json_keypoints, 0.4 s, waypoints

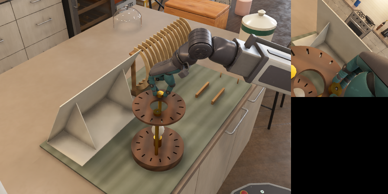R 615 190 1171, -1 0 -100, 100 -8 -1, 18, tips 15 30 121, 24 63 123, 6 63 122, -8 29 69, -16 30 60. Base. Camera 390 914 1776, 28 -72 -64, -94 -35 -1
{"arm": {"points": [615.8, 189.9, 1291.1, 596.1, 191.4, 1171.2, 634.2, 188.5, 1171.0], "thumb": [15.0, 29.9, 121.2], "index": [23.9, 63.2, 122.6], "middle": [5.8, 62.8, 121.6], "ring": [-8.2, 28.5, 69.3], "little": [-15.8, 29.6, 60.1]}, "base": [0.0, 0.0, 0.000]}

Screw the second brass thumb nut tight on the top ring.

{"arm": {"points": [612.3, 185.2, 1291.1, 599.9, 186.7, 1171.1, 624.0, 183.5, 1171.0], "thumb": [16.3, 35.7, 119.4], "index": [22.9, 60.2, 121.6], "middle": [6.1, 64.1, 121.6], "ring": [-8.2, 28.3, 64.4], "little": [-15.9, 31.0, 57.9]}}
